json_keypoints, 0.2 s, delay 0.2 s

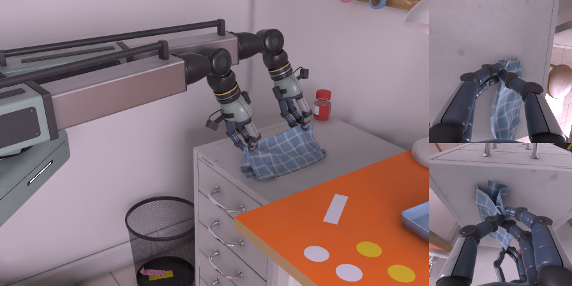R 566 415 727, 34 21 -92, -75 65 -13, 0, tips 0 -1 143, 12 14 145, -12 0 146. L 685 567 730, 42 3 -91, 67 -69 28, 0, tips 0 5 145, 12 -4 148, -12 -8 146. Camera 700 -689 1271, -18 88 -44, 98 20 0
{"right": {"points": [525.6, 390.4, 837.4, 573.6, 408.9, 728.5, 558.7, 421.9, 726.0], "thumb": [0.0, -0.9, 143.3], "index": [11.5, 14.1, 144.9], "middle": [-11.5, 0.0, 146.4]}, "left": {"points": [635.3, 563.2, 839.3, 691.9, 560.4, 733.1, 678.5, 574.2, 727.4], "thumb": [0.0, 5.1, 145.5], "index": [11.5, -4.5, 148.2], "middle": [-11.5, -8.4, 145.7]}}

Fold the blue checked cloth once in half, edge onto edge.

{"right": {"points": [483.3, 425.4, 802.2, 538.5, 438.2, 695.9, 523.9, 451.4, 691.8], "thumb": [0.0, 4.6, 140.7], "index": [11.5, 11.5, 144.1], "middle": [-11.5, -8.1, 142.6]}, "left": {"points": [583.9, 610.4, 794.0, 653.9, 592.2, 697.8, 641.9, 605.3, 688.6], "thumb": [0.0, -5.9, 140.2], "index": [11.5, 8.2, 141.9], "middle": [-11.5, -3.0, 143.4]}}
